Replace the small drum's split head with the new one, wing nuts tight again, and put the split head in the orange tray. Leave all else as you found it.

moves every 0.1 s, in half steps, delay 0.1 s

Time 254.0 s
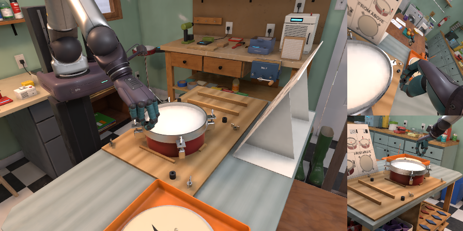C530 R480582382500600500572500430009t515535623i524559625m506559625r490542556l478541551e416473449

R467498560500550500500e554490612
R467496560499548502500e551496615
R467496560499548502500e551504615
R466496558499550502500e551512620
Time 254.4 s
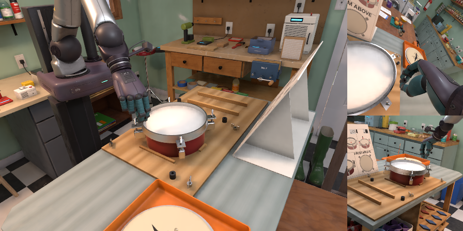C530 R475582392501600500549500413009t515535624i524559625m505559625r490543556l478541551e424470468

R466498558499550502500e553522620
R467500556499550502500e554530619
R473506545499542502500e547534599
R481518531500528500500e539530563
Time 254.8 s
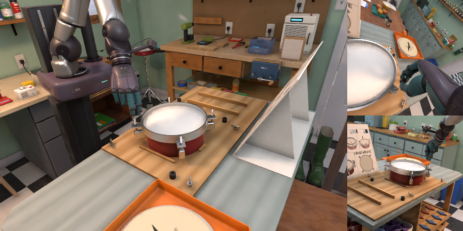C530 R469582401500600500522500403008t515535624i524559625m505559625r490543556l478541551e431473487

R489522517e527522528
Re518510509
hold
R496502500499500502500
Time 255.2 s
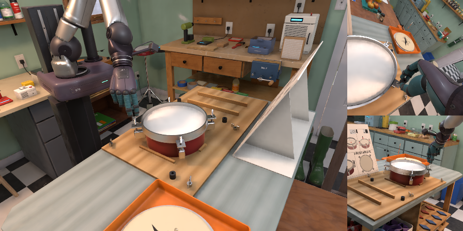C530 R468585404500600500514500401008t515535624i524559625m505559625r490543556l478541551e436477495

hold
hold
hold
R498502499
R498508499
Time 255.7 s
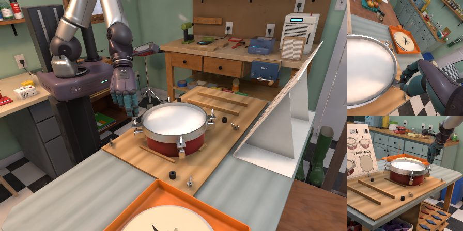C530 R468585404500600500514500401008t515535624i524559625m505559625r490543556l478541551e437477495

R497512501i498492497
R497512501
R497514501
R497514501
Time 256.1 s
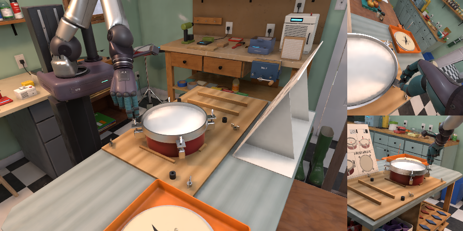C530 R468587404500600500514500401008t515535624i524559625m505559625r490543556l478541551e438478495

R497514501
R496514500
R496514500
R497514501
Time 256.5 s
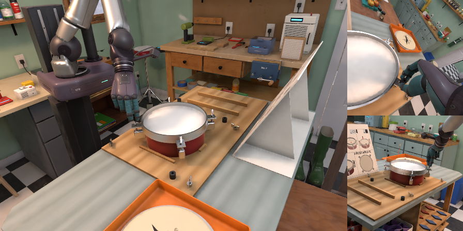C530 R468589405500600500514500401008t515535624i524559625m505559624r490543556l478541551e440479494

R497514501
R497514501
R496514500
R496516500
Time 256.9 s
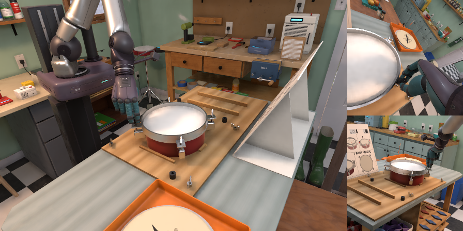C530 R468592405500600500514500401008t515535624i524559625m505559625r490543556l478541551e442479493

R496514500
hold
R498496499t501509497i498494498m501497499
hold
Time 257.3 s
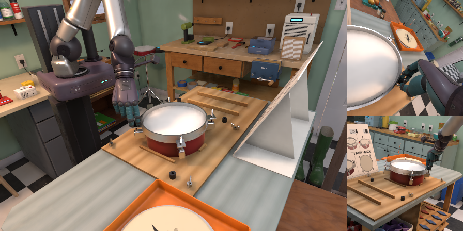C530 R468594405500600500514500401008t515535624i524558625m505558624r490543556l478541551e443480492

hold
hold
hold
hold
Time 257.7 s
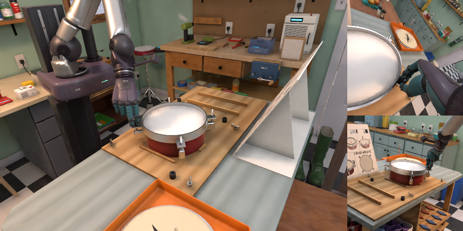C530 R468594405500600500514500401009t515535624i523559625m506559625r490543556l478541551e443480492

Rt501506498i499496498m500498499
Rt500501500i500499500m500499500
Rt500498500i500502500m500502500
Rt500496500i500504500m500504500
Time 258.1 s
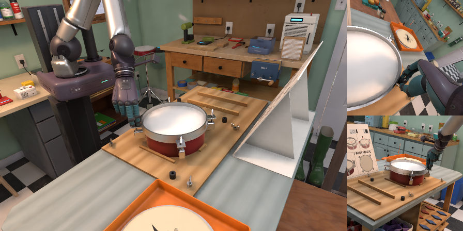C530 R468593405500600500514500401011t515534624i523560625m506559625r490543556l478541551e443480492

Rt500492500i500508500m500509500r500499502l500499501
Rt500491500i500509500m500510500r500497503
Rt500494500m500507500r500498506l500499504
Ri500503500r500499504
